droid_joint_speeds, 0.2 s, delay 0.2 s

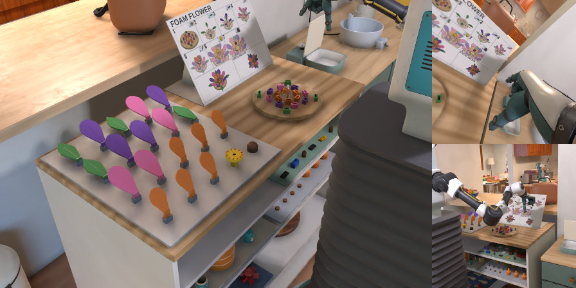R joints 13 51 108 37 -68 19, 518 -459 219, 19 -7 -98, 98 -9 20, 72, tips 15 -12 123, 15 105 124, 6 44 75, -10 40 67, -21 39 60. Torso joints 397. Base. Camera -162 884 774, 52 -61 -59, -77 -64 -2

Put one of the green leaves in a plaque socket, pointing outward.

[0.27, -0.52, -0.14, -0.12, -0.25, -0.43, 0.26, 0.000, 0.000, 0.000, 0.000, 0.000, 0.000, 0.000, 0.000, 0.000, 0.000, 0.000, 0.000, 0.000, 0.000, 0.000, 0.000, 0.000, 0.000, 0.00]
